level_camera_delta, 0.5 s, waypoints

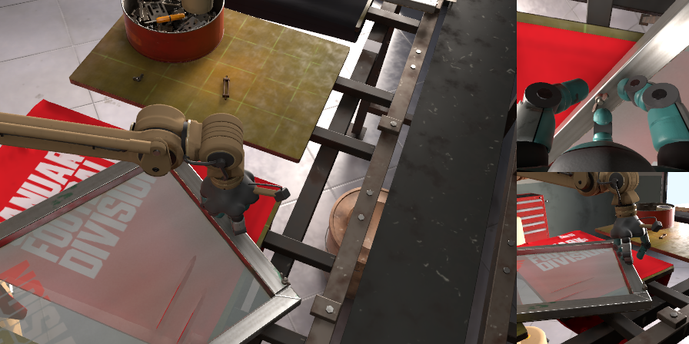R 8 946 578, 11 99 0, -68 7 -73, 35, tips 0 -28 120, 24 14 120, -24 14 120. Camera 1001, 5 81 58, 100 -6 0

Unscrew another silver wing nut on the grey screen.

R497502503502512500476t500509498i487493498m513493498
